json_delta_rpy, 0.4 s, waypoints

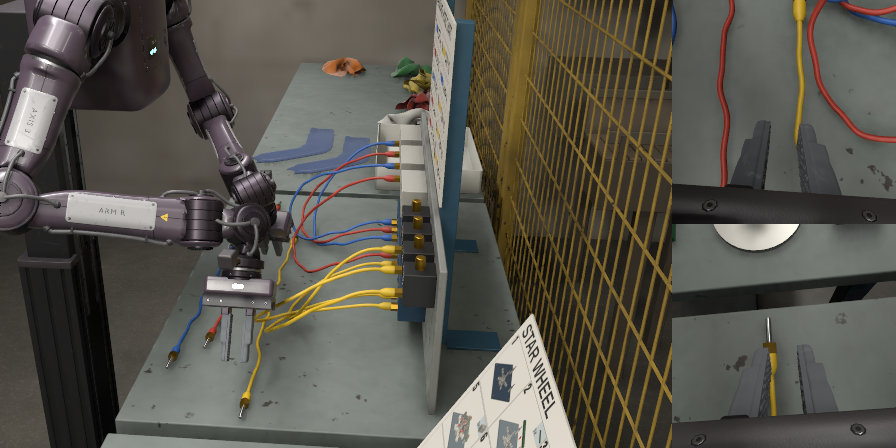R 341 -413 85, -2 -54 -84, -100 3 1, 20. L 341 20 57, 9 54 -84, 99 -16 0, 20. Base. Camera 545 -1401 771, -4 91 -42, 100 6 2

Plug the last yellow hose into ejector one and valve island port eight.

{"right": {"position": {"x": -0.5, "y": 3.3, "z": -28.3}, "rotation": {"roll": -0.1, "pitch": -0.4, "yaw": -0.1}}, "left": {"position": {"x": -0.1, "y": 0.0, "z": 0.1}}}
